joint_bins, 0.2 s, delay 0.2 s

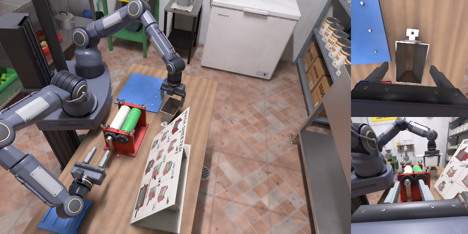R joints -63 -61 -122 88 4 102 49, 192 -433 151, 32 95 0, 95 -32 0, 45. L joints -23 65 15 71 -35 61 -66, 507 -84 95, 0 0 -100, 88 -48 0, 103. Torso joints 548. Base. Camera 377 -960 933, 12 67 -73, 99 -9 8

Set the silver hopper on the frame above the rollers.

128 129 129 126 129 130 129 104 129 134 126 127 126 122 129 238 128 128 128 128
